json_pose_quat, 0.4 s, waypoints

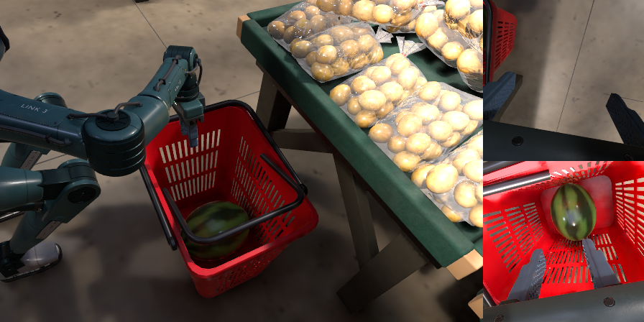R 472 -279 576, -2 -22 -98, 6 97 -22, 46. L 446 156 839, 0 0 -100, 0 100 0, 110. Camera 222 -820 1271, 38 47 -79, 86 -50 11
{"right": {"position": [0.472, -0.279, 0.576], "rotation": [0.005, -0.029, -0.994, 0.109], "gripper": 0.046}, "left": {"position": [0.446, 0.156, 0.839], "rotation": [0.001, 0.000, 1.000, 0.000], "gripper": 0.110}}

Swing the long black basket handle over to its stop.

{"right": {"position": [0.475, -0.201, 0.565], "rotation": [0.004, -0.026, -0.990, 0.141]}, "left": {"position": [0.441, 0.179, 0.840], "rotation": [0.000, -0.001, 1.000, 0.000]}}
